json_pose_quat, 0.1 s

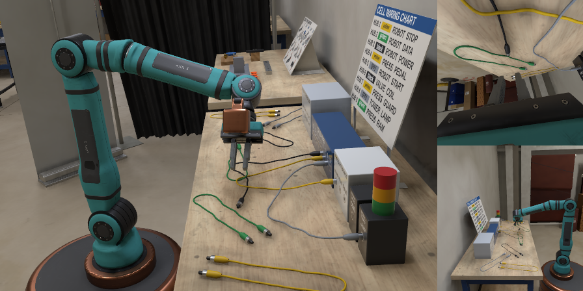R 555 -242 104, -9 -71 -70, 99 -12 0, 22. Base. Camera 674 -1350 608, -14 92 -37, 99 12 -8
{"arm": {"position": [0.555, -0.242, 0.104], "rotation": [0.256, 0.690, 0.611, -0.289], "gripper": 0.022}, "base": [0.000, 0.000, 0.000]}

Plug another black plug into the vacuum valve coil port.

{"arm": {"position": [0.555, -0.242, 0.098], "rotation": [0.255, 0.690, 0.612, -0.290]}}
